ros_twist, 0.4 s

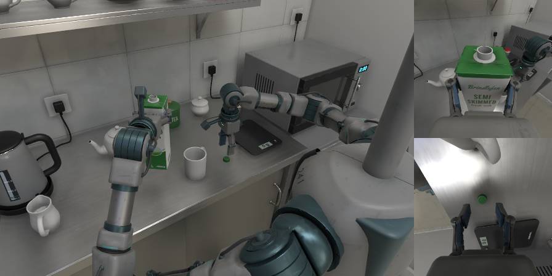R 498 -175 66, 1 0 -100, 95 -32 1, 53. L 540 101 303, 65 -73 -21, -74 -67 1, 66. Camera -64 497 730, 57 -58 -58, -69 -72 3

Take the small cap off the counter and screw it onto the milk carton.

right_twist: {linear: {x: 0.000, y: -0.004, z: -0.001}, angular: {x: 0.00, y: 0.00, z: 0.00}}
right_gripper: {position: 0.053}
left_twist: {linear: {x: -0.002, y: -0.094, z: 0.001}, angular: {x: 0.00, y: 0.00, z: -0.07}}
left_gripper: {position: 0.056}
